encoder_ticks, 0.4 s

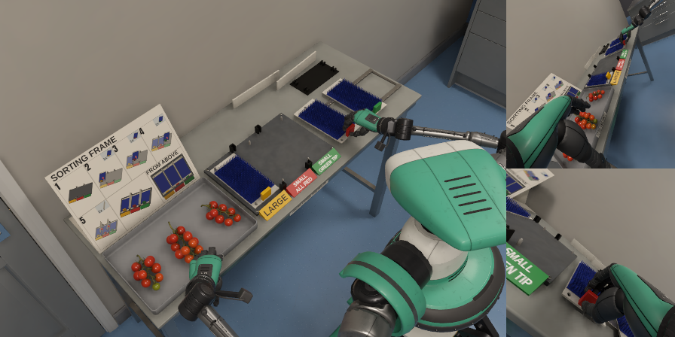R joints -7 74 0 117 22 -26 52, 549 -351 901, 50 3 -86, 86 11 50, 13, tips 15 33 124, 21 62 126, 4 61 125, -13 61 122, -28 62 109. L joints 78 113 -61 111 136 -65 -50, 382 419 1065, 12 -12 -98, -69 70 -17, 96, tips 15 12 123, 21 -106 124, 4 -106 125, -13 -107 122, -28 -104 102. Torso joints 230. Base. Camera -116 698 2189, 48 -41 -78, -70 -72 -5
1969,2893,2051,3381,2293,1754,2635,13,15,33,124,21,62,126,4,61,125,-13,61,122,-28,62,109,2938,3330,1359,3305,3592,1310,1475,96,15,12,123,21,-106,124,4,-106,125,-13,-107,122,-28,-104,102,230,0,0,2048

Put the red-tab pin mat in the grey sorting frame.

1942,2920,2094,3397,2319,1745,2642,0,18,59,112,20,45,119,4,54,122,-12,56,120,-28,58,109,2939,3331,1358,3305,3593,1310,1474,96,15,12,123,21,-106,124,4,-106,125,-13,-107,122,-28,-104,102,230,0,0,2048
